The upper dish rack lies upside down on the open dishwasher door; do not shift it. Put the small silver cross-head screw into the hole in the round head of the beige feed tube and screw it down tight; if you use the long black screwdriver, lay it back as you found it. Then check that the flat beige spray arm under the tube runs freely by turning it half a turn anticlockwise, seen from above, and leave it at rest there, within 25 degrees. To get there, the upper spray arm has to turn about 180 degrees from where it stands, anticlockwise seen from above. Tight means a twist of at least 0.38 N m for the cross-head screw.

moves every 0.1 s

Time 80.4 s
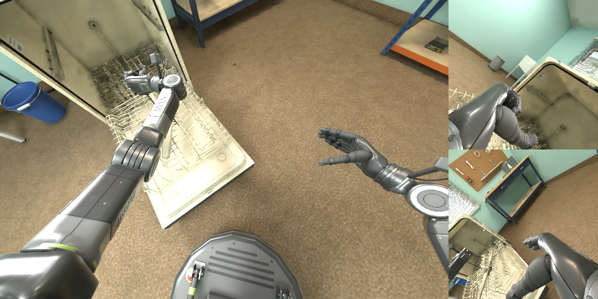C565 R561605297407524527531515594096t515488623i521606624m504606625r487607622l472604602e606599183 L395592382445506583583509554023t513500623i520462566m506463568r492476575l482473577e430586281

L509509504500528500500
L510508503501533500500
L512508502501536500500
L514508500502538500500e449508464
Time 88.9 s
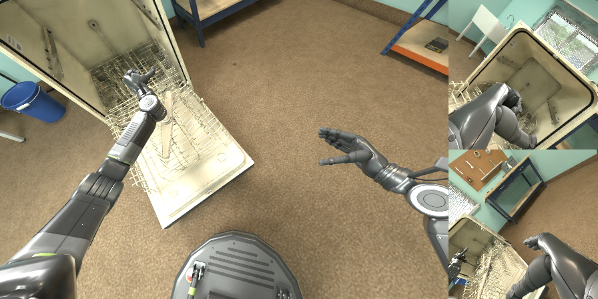C565 R561605297407524527531515594096t515488623i521606624m504606625r487607622l472604602e606598182 L403593385499506600600509501023t513500623i520462567m506462568r491474574l482474576e406594263

L484499495500458500500e561490541
L488498494501466500500e552482537
L491498494501473500500e542477532
L490499495500476499500e541469533
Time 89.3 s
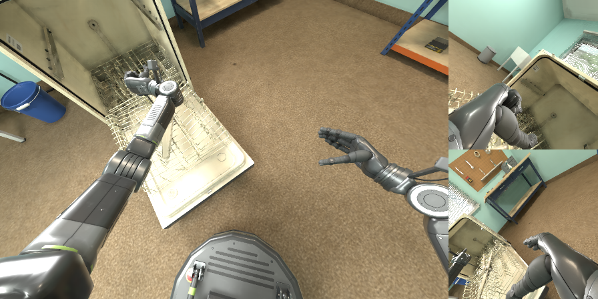C565 R561605297407524527531515594096t515488623i521606624m504606625r487607622l472604602e606598182 L395593383452505588588509547023t513500623i520462567m506463568r491474574l482474576e425588277

L493500495500481499500e535468528
L497501496e522478516
L500503498500502500500e500502499
L503502501500512500500
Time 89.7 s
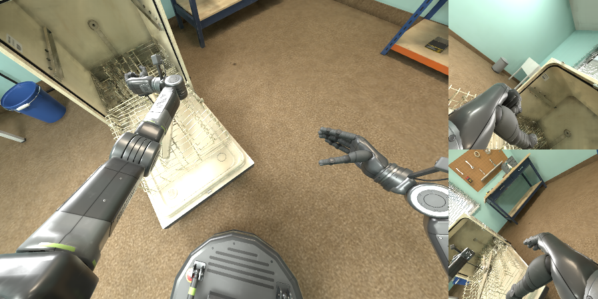C565 R561605297407524527531515594096t515488623i521606624m504606625r487607622l472604602e606598182 L393594382440505580580508560023t514500624i520462567m506463568r491474574l482474576e433582283

L506501503499519500500
L508499504499522499500
L510499504500527500500
L514499504501535500500e452516465
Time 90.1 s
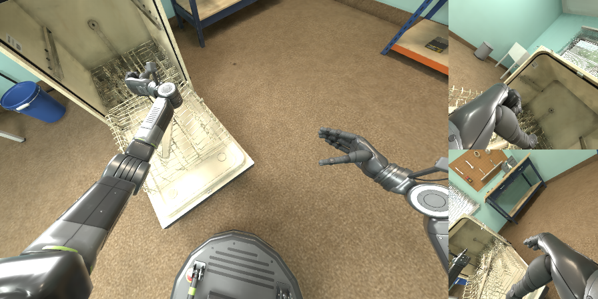C565 R561605297407524527531515594096t515488623i521606624m504606625r487607622l472604602e606598182 L398594384466506594594508534023t513500623i520462567m506463568r491474574l482474576e420592272

L518499502500541500500e444508463
L520500500500544500500e443498465
L520500497500544501500e447489470
L519500493500544501500
